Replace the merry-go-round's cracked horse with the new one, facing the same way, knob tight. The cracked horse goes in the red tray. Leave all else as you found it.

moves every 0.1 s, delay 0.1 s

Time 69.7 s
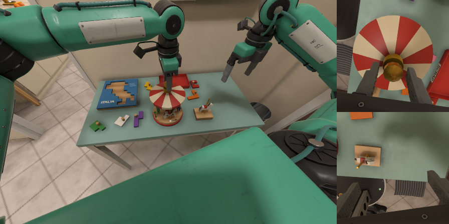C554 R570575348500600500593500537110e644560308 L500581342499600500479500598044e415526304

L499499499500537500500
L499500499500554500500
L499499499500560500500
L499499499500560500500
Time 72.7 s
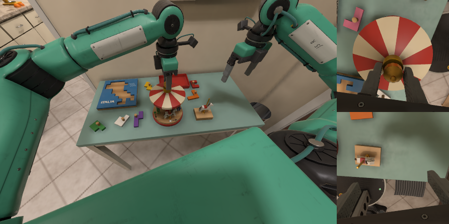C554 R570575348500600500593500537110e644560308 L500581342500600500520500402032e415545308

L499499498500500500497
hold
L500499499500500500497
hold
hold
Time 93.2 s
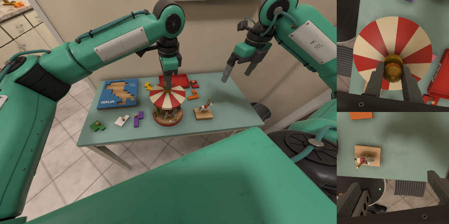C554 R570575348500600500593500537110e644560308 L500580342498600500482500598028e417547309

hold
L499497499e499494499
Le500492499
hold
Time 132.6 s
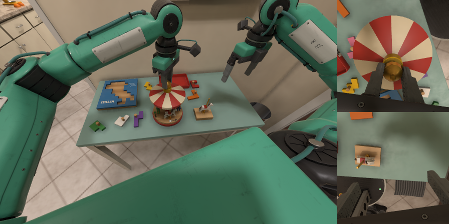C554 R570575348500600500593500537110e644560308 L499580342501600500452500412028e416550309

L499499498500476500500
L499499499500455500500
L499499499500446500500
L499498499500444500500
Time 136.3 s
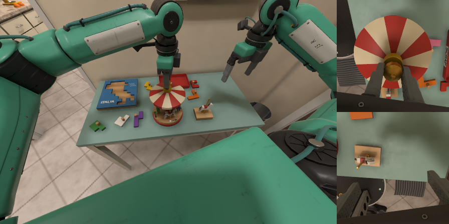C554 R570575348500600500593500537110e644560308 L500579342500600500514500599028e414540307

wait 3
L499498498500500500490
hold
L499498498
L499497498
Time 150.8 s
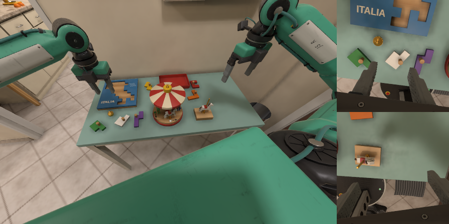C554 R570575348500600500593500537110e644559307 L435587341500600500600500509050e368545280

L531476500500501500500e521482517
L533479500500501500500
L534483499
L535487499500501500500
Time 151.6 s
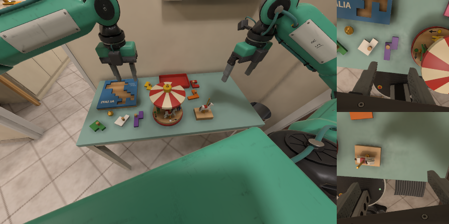C554 R570575348500600500593500537110e644560308 L465573342500600500600500507050e388536294

L534498497500501500500e526494514
L532498498500501500500e526495513
L530498498e524496511
L528498499500501500500
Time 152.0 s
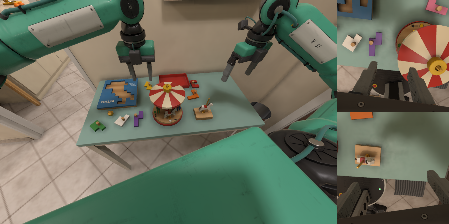C554 R570575348500600500593500537110e644560308 L479573341500600500600500505050e399533300

L527498499
L525498499500501499500
L523498499
L521499499
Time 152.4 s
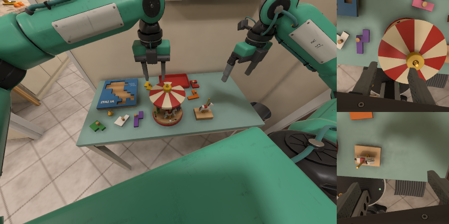C554 R570575348500600500593500537110e644560308 L490572341500600500600500504050e408532303

L518501499501501500500
L514504499
L510507499
L506508499
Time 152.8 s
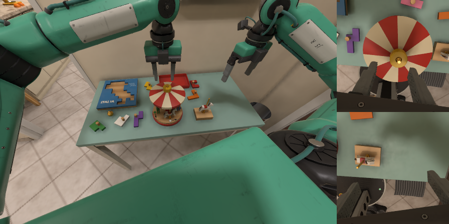C554 R570575348500600500593500537110e644560308 L498573342500600500600500503050e413533305

L503508499
L501505499
L500503499
hold
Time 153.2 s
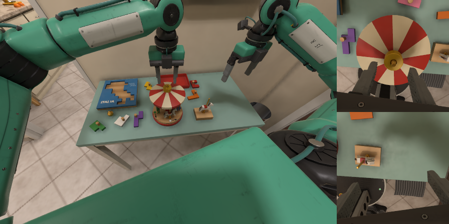C554 R570575348500600500593500537110e644560308 L499576342500600500600500503050e414535306

hold
hold
L499501498500500500496
L499503499
L499506499
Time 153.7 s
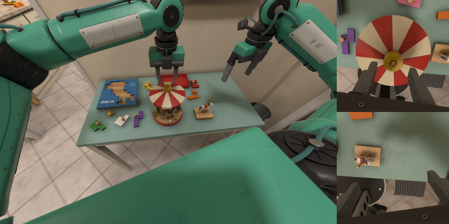C554 R570575348500600500593500537110e644560308 L499577342500600500600500503046e414535306

L500508500
L500511500e501504501
L500512499
L499511499
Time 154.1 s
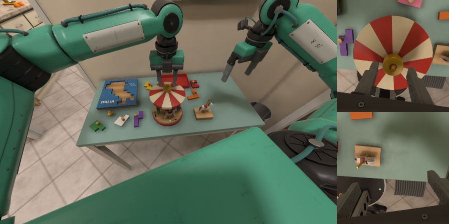C554 R570575348500600500593500537110e644560308 L500581342500600500600500503046e414537306

L499510499
L500507498
L500504498
L500502499500501500500
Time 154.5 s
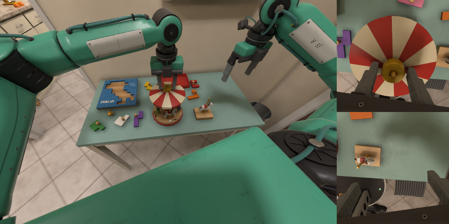C554 R570575348500600500593500537110e644560308 L500585342500600500600500503046e414539307

L499500499
L499499499500500500500
hold
L499499498500500500460
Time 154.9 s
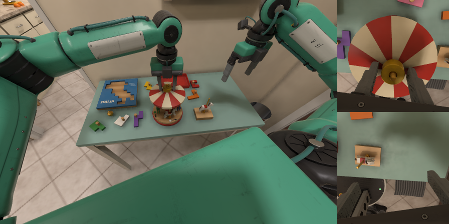C554 R570575348500600500593500537110e644560308 L500586342500600500600500503046e414539307

L499499498500500500460
L500499499500500500460
L499499499500500500490
L499499499500500500490
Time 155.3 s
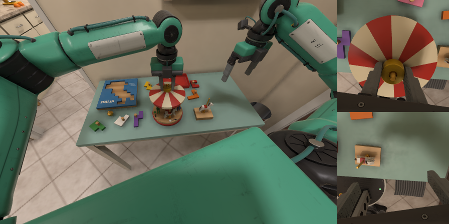C554 R570575348500600500593500537110e644560308 L500586342500600500600500503034e414539307

L499499499500500500490
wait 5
L500498498
L499497498
L499496499
L499495499
L499495498
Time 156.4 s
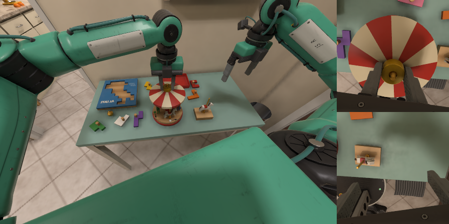C554 R570575348500600500593500537110e643560308 L500585342500600500600500502034e414539307

L499495498
L499494498
L499493498
L499493498
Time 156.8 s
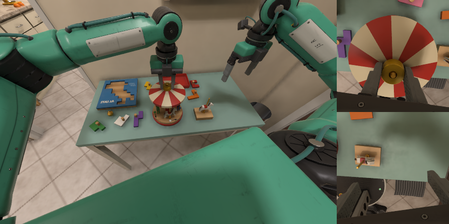C554 R570575348500600500593500537110e643560308 L499583342500600500600500503034e414538306

L499492498
L499492498
L499492499
L499493499
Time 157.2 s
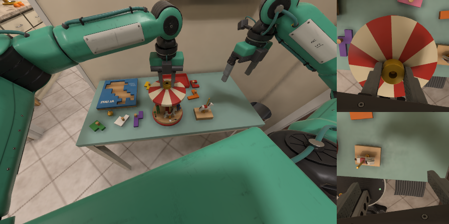C554 R570575348500600500593500537110e643560308 L499581342500600500600500502034e414536306

L499494499
L499495498
L499495498
L499496499
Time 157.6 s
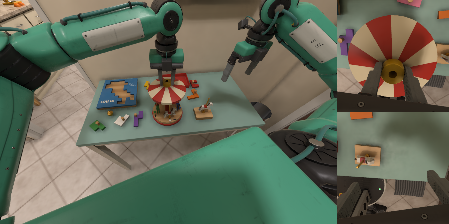C554 R570575348500600500593500537110e643560308 L499579342500600500600500502034e414536306

hold
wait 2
L499498499
L499497499
L499494499
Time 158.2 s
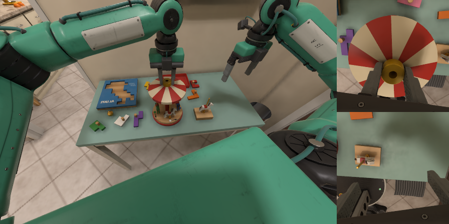C554 R570575348500600500593500537110e643560308 L499578342500600500600500502034e414535306

L499492498
L500491498
L500490498
L500488498
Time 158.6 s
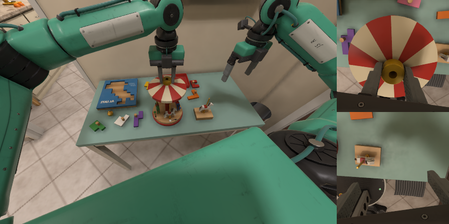C554 R570575348500600500593500537110e643560308 L500575342500600500600500503034e415534306

L500486498
L500484499e503490498
L500482499
L500481499
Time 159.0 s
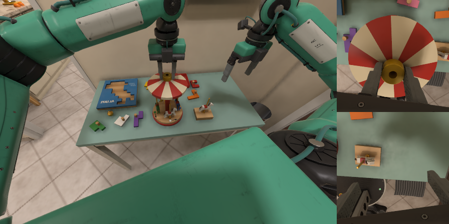C554 R570575348500600500593500537110e644560308 L500570342500600500600500503034e416530305

L498481498
L494480498
L490481497
L484486495e488486492
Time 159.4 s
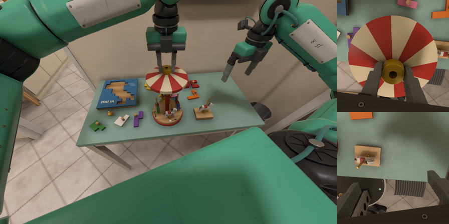C554 R570575348500600500593500537110e643560308 L498562342500600500600500503034e415526304

L479492493501500500500e482482488
L476496492e479489489
L475498492e478499491
L474499492e478503492
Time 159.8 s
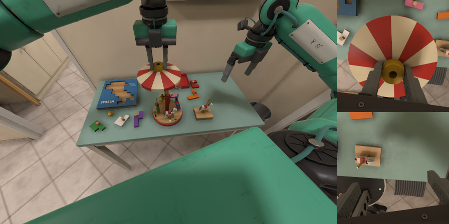C554 R570575348500600500593500537110e644560308 L490559340500600501600500502034e406522299

L474499491e477503491
L473498491
L472498491
L472499491
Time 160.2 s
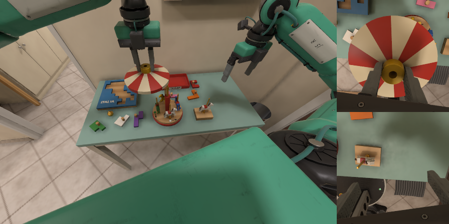C554 R570575348500600500593500537110e644560308 L478559337500600501600500502034e395523294

L473500491
L473500492
L474499493
L475499493
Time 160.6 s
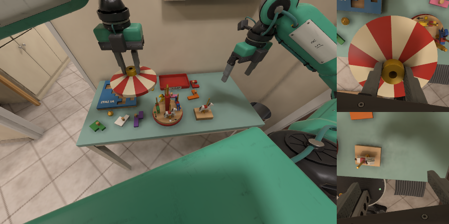C554 R570575348500600500593500537110e644560308 L467560334500600501600500502034e386525289

L476499493
L476500493e483500486
L476500492e483494483
L477499492e484489481
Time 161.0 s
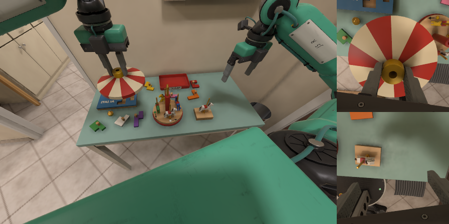C554 R570575348500600500593500537110e644559308 L457560331500600500600500502034e378525283

L479498492e486492483
L480498493
L480499495
L481500495
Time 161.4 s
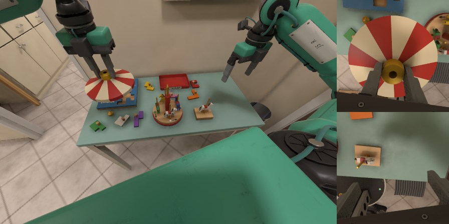C554 R570575348500600500593500537110e644560308 L448560329500600501600500502034e372524276

L483499495
L485498495
L487498495
L488499496
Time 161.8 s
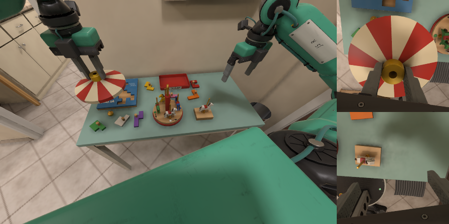C554 R570575348500600500593500537110e644560308 L441560327500600501600500503034e368525272

L490499496
L492500497
L493500497
L495500498
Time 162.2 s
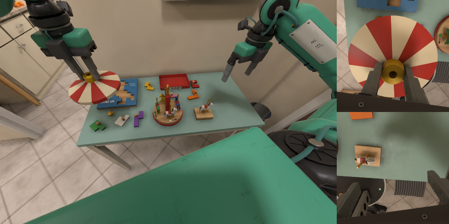C554 R570575348500600500593500537110e644560308 L437560326500600501600500502034e365526270

L497499498
hold
hold
hold
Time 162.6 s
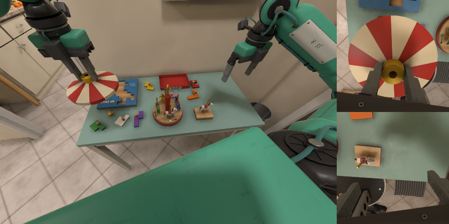C554 R570575348500600500593500537110e644560308 L436560326500600500600500503034e365526270

R498499498500500500460
R495499497500500500460
R492499497500500500460
R489499496500501500460e494501511
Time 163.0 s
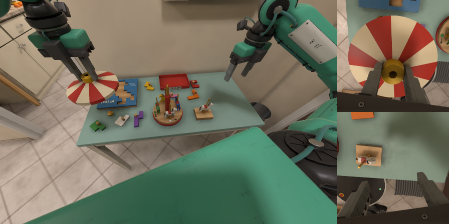C554 R569575347500600500593500537060e643560309 L436560326500600500600500502034e365526270

R485500495500501500468e492501513
R482501494e489502516 L499499498
R479501493500501500500e487503519
R476501492e486502520
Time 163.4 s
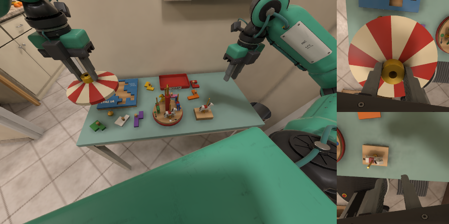C554 R562576346500600499594500535028e639561315 L436560326500600500600500502034e365527269

R473501491501502500500e482501523
R471501490e479501525
R468501490500501500500e479499526
R465501490500502501500e476493526
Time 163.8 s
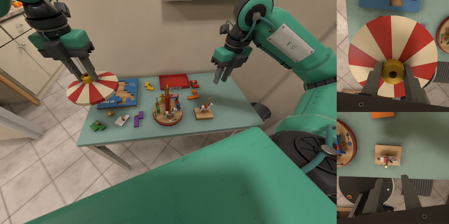C554 R549576342500600500594500533028e631561325 L436560326500600500600500502034e365526269

R464501490e477488525
R465500489500502500500e476483523 Le500501501
R465500489e474480522
R464500489500502500500e474479521
